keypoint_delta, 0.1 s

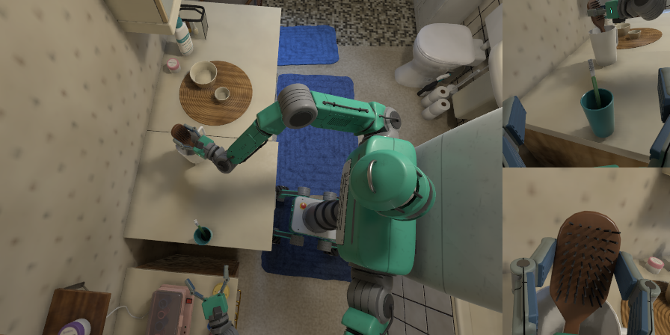R -269 869 367, -86 1 52, 52 0 86, 58. L -149 879 -135, -33 6 94, 95 0 33, 116. Camera 1091, 0 97 26, 100 0 0

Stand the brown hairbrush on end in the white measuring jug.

R500528499505500509495500492 L500500500
